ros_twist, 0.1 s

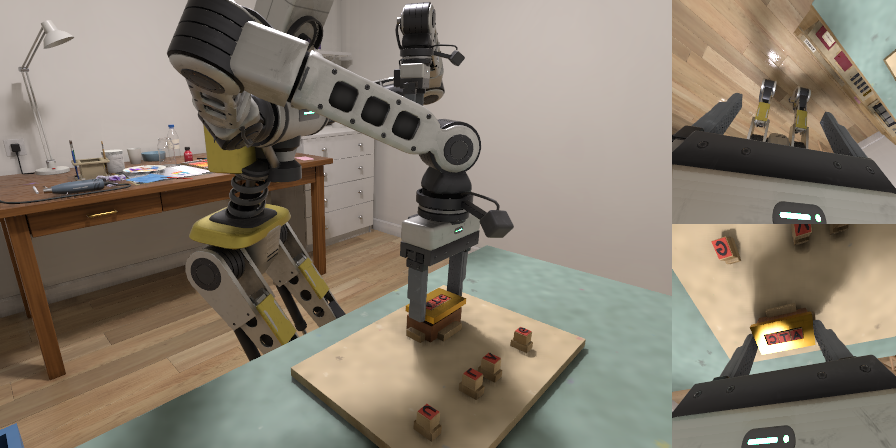R 443 -365 55, 0 0 -100, -48 -88 0, 76. L 337 57 259, 0 0 -100, 0 -100 0, 110. Base. Camera 481 -883 329, -32 90 -31, 94 33 -1

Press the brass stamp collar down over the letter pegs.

right_twist: {linear: {x: 0.000, y: 0.000, z: -0.010}, angular: {x: 0.00, y: 0.00, z: 0.00}}
right_gripper: {position: 0.065}
left_twist: {linear: {x: 0.000, y: 0.000, z: 0.000}, angular: {x: 0.00, y: 0.00, z: 0.00}}
left_gripper: {position: 0.110}
cmd_vel: {linear: {x: 0.000, y: 0.000}, angular: {z: 0.00}}
